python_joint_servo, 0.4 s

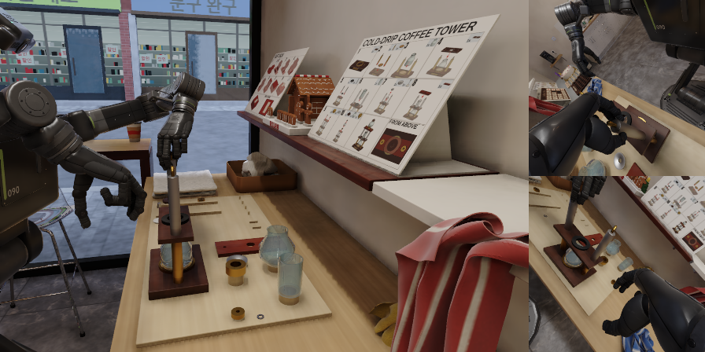R joints 139 68 -111 136 95 -61 35, 362 -180 1034, 0 1 -100, 82 57 0, 63, tips 15 8 125, 24 85 126, 6 86 126, -10 40 66, -22 39 59. L joints 111 53 -86 107 130 -76 -44, 390 140 1052, 0 0 -100, 17 98 0, 18, tips 16 -29 124, 24 -62 125, 6 -62 125, -10 -40 65, -21 -39 59. Torso joints 237. Base. Camera 642 -770 1281, 0 96 -27, 100 1 2
right.servo_j([2.429, 1.188, -1.941, 2.371, 1.656, -1.067, 0.616])
right.gripper.move(0.063)
right.move_thumb(0.015, 0.008, 0.125)
right.move_index(0.024, 0.085, 0.126)
right.move_middle(0.006, 0.086, 0.126)
right.move_ring(-0.010, 0.040, 0.066)
right.move_little(-0.022, 0.039, 0.059)
left.servo_j([1.941, 0.921, -1.499, 1.862, 2.269, -1.332, -0.772])
left.gripper.move(0.018)
left.move_thumb(0.016, -0.029, 0.124)
left.move_index(0.024, -0.062, 0.125)
left.move_middle(0.006, -0.062, 0.125)
left.move_ring(-0.010, -0.040, 0.065)
left.move_little(-0.021, -0.039, 0.059)
torso.move(0.237)
base.move(0.000, 0.000, 0.000)

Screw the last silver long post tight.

right.move_thumb(0.015, 0.007, 0.125)
right.move_index(0.024, 0.086, 0.126)
right.move_little(-0.021, 0.039, 0.058)
left.servo_j([1.915, 0.887, -1.476, 1.816, 2.304, -1.401, -0.886])
left.gripper.move(0.002)
left.move_thumb(0.018, -0.055, 0.114)
left.move_index(0.022, -0.048, 0.120)
left.move_middle(0.006, -0.050, 0.120)
left.move_ring(-0.010, -0.040, 0.061)
left.move_little(-0.020, -0.039, 0.055)
